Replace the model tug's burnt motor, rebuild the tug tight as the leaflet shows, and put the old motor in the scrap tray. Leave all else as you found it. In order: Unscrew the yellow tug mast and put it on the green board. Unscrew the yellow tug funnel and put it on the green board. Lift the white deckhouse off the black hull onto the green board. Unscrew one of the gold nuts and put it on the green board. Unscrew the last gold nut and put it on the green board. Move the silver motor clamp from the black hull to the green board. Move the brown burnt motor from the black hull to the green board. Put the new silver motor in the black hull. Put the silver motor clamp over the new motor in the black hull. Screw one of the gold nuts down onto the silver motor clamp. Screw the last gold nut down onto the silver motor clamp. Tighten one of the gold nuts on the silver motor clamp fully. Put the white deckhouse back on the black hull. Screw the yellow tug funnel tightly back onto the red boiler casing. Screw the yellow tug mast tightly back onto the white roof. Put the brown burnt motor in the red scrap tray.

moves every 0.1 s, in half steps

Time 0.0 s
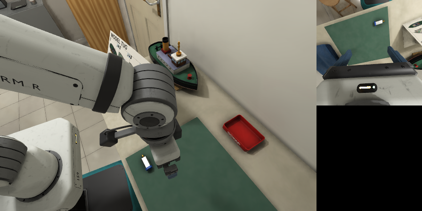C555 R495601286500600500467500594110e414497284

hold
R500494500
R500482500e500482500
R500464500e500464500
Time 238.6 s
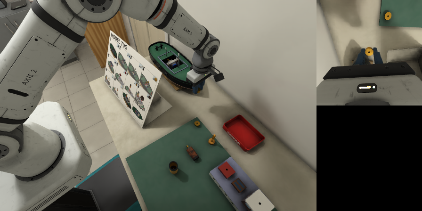C555 R534641371500600500423500437024e470523336

R510454605500438500500
R498452606502438499500
R485452606502440499500
R474452604502442499500
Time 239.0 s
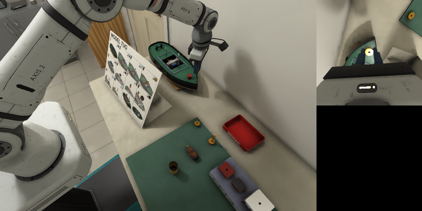C555 R535632390500600500453500412024e467528346

R462456602502442499500
R452460598500444500500
R445462596500444500500
R443472597500444500500
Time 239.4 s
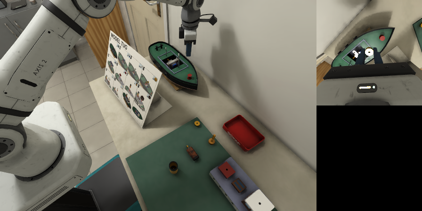C555 R526622413500600500497500400024e461530355

R442488595503446501500
R450518581503454501500
R462544564500464500500
R478574538500478500500
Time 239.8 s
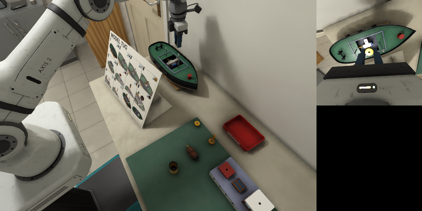C555 R516625430500600500530500405024e456538365

R491588516
R499576503502498499500
R500550500
R500524500
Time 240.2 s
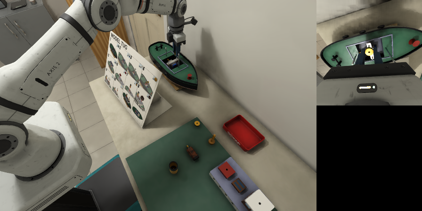C555 R515640433500600500534500406024e457546368

hold
hold
hold
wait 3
R498500501
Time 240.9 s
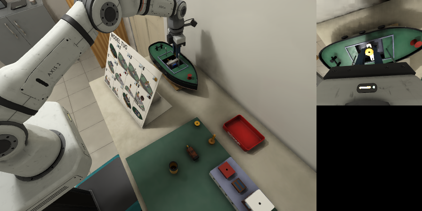C555 R515641432500600500534500406024e457547368

R500504500
R500508500
R500510500
R500508500
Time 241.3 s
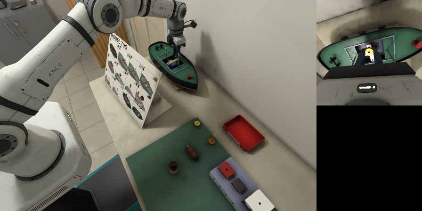C555 R515643433500600500534500406024e458548368

R500508500
R500508500
R500510500
R500510500
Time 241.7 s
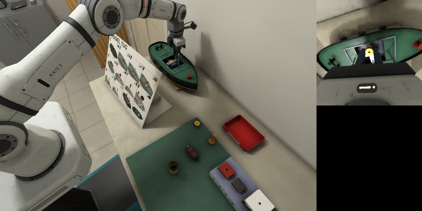C555 R515645433500600500534500406024e458549368

R500510500
R499508498
R499508498
hold
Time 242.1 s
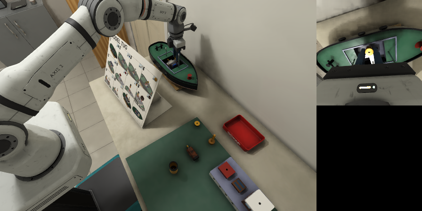C555 R515647433500600500534500406024e458550368

R500502500
hold
hold
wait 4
R500500500500526500500
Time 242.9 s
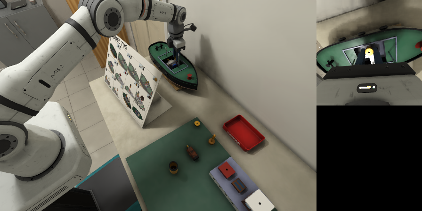C555 R515647433500600500534500406024e458550369

R500500500500556500500
R500500500500584500500
R500500500500600500500
R500500500500610500500
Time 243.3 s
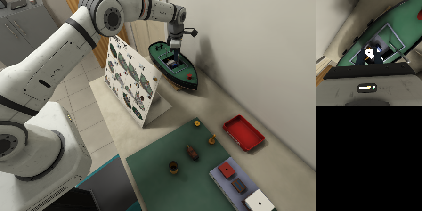C555 R515647433500600500472500404024e458550369

R500500500500612500500
R499500498500612500500
R499500498501612502500
R499500498499612503500
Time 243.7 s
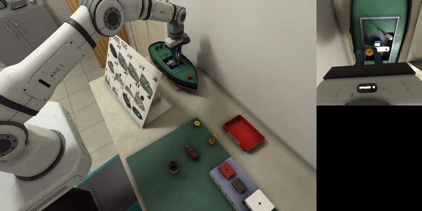C555 R515647433500600501412501453024e458550368

R499500498498612501500
R499500498498612501500
R499500498499612503500
R499500498499612503500
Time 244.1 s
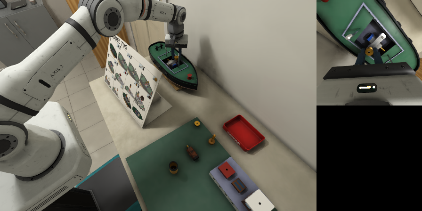C555 R515647433500600500405500530024e458550369

R497500499499612503500
R497500499501612502500
R497500499501612502500
R497500499499612503500
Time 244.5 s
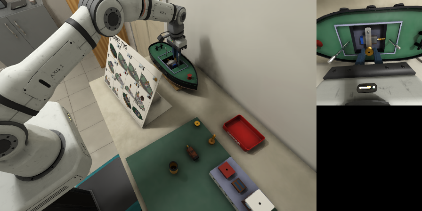C555 R515647433501600500447500585024e458550369

R497500499501612502500
R497500499501612502500
R497500499501612502500
R497500499501612502500
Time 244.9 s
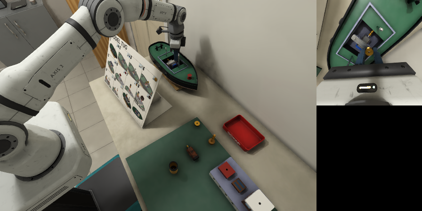C555 R515647433500600500533500594024e458550369

R497500499501612502500
R497500499500612500500
R498500501500612500500
R498500501501612502500
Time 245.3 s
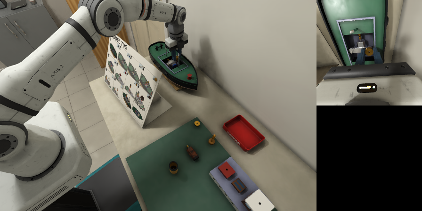C555 R515647433500600500586499551024e458550369

R498500501501610502500
R498500501500594500500
R498500501498574501514
R498500501501542502508
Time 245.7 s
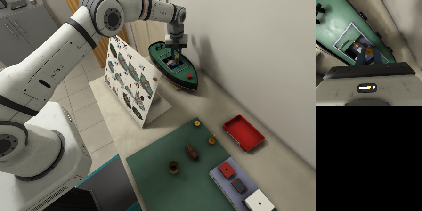C555 R515647433500600500598500482026e458551369

R498500501501516502500
hold
hold
hold
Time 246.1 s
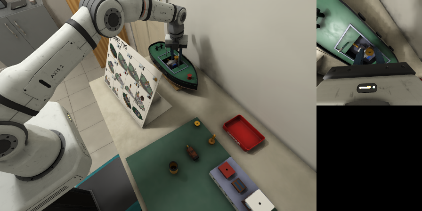C555 R515647433500600500598500480032e458551369

R500500500500474500500
R500498500500444500500
R500498500500416500500
R500498500502398499500
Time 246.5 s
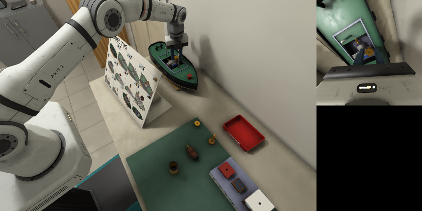C555 R515647433500600500597500523032e458551369

R499498498502390499500
R499498498502388499500
R500498500500388500500
R500498500500388500500
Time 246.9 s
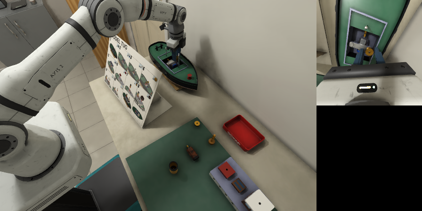C555 R515647433500600500551500586032e458550368

R500498500500388500500
R499498498502388499500
R500498500500388500500
R500498500500388500500
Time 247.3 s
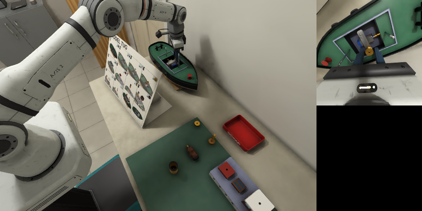C555 R515646433500600500474500597032e458550368

R500500500500388500500
R500500500502388499500
R499500498502388499500
R500498500500388500500
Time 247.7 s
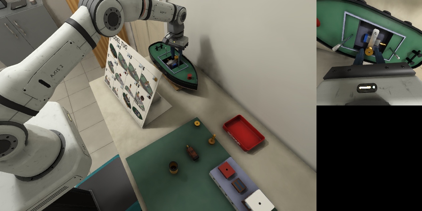C555 R515647433500600501418499557032e458550368

R500498500500390500500
R500500500500388500500
R499500498502388499500
R500500500502388499500
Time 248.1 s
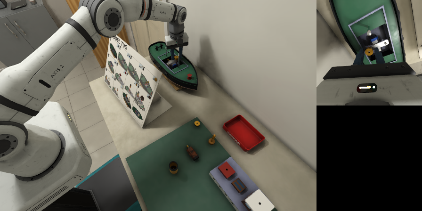C555 R515647433500600500404500472032e458551368

R500498500502388499500
R500500500499388498500
R500498500499388498500
R498500501500388500500
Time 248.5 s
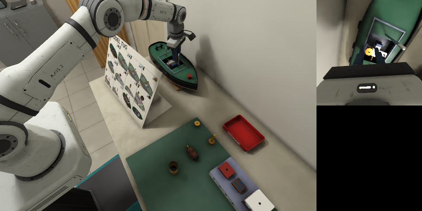C555 R515646433500600500453500412032e458551369

R498500501502388499500
R499500498502392499500
R499498498500406500500
R500498500500426500485
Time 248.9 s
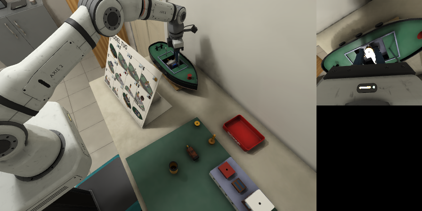C555 R515646433500600500523500403032e458550368

R500500500500458500500
hold
R499500498500498500500
hold
hold
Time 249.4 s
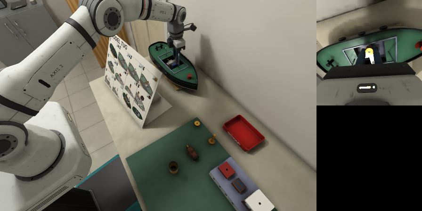C555 R515647433500600500534500406022e458550368

R500500500500506500492
R500500500500528500500
R500500500500554500500
R500500500500582500500
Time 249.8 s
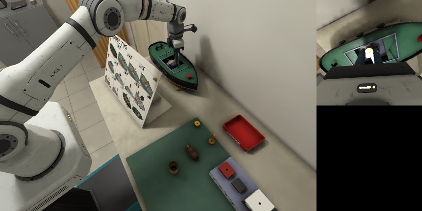C555 R515647433500600500516500401022e458550368

R500500500500600500500
R500500500500610500500
R500500500500612500500
R499500498500612500500
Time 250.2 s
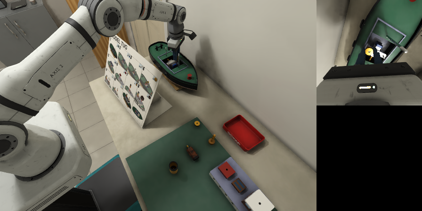C555 R515647433500600500444501417022e458550369

R499500498498612501500
R499500498499612503500
R499500498501612502500
R499500498498612501500
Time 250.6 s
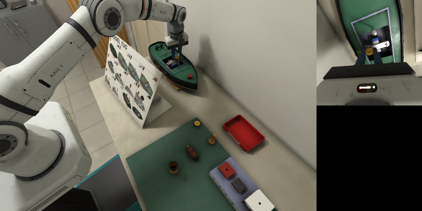C555 R515647433500600501404500472022e458550368

R499500498498612501500
R499500498498612501500
R499500498501612502500
R497500499501612502500
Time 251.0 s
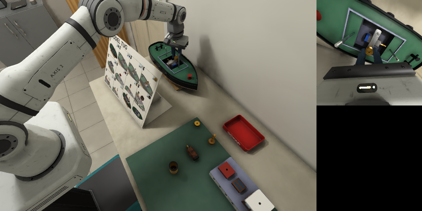C555 R515647433500600500413500549022e458550368

R497500499499612503500
R497500499499612503500
R497500499501612502500
R497500499500612500500
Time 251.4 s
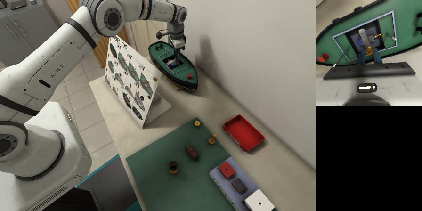C555 R515647433500600500484500599022e458550368

R497500499500612500500
R497500499501612502500
R497500499501612502500
R497500499500612500500
